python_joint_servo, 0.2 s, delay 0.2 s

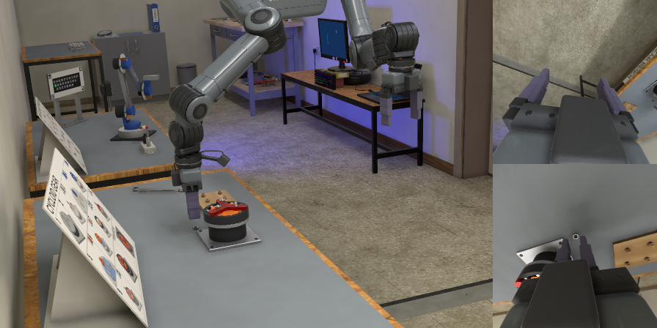R joints 66 1 117 79 60 -19 -58, 339 -528 898, 0 1 -100, -92 40 1, 21. L joints 30 -12 -28 76 15 -109 16, 539 -4 1081, 0 0 -100, 0 -100 0, 94. Torso joints 634. Base. Camera 1768 -1245 1488, -82 50 -28, 54 84 -7
right.servo_j([1.147, 0.020, 2.038, 1.381, 1.053, -0.331, -1.004])
right.gripper.move(0.021)
left.servo_j([0.529, -0.210, -0.496, 1.324, 0.260, -1.895, 0.282])
left.gripper.move(0.094)
torso.move(0.634)
base.move(0.000, 0.000, 0.000)

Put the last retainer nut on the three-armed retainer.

right.servo_j([1.130, 0.024, 2.050, 1.353, 1.029, -0.334, -0.980])
left.servo_j([0.528, -0.209, -0.496, 1.325, 0.260, -1.895, 0.282])
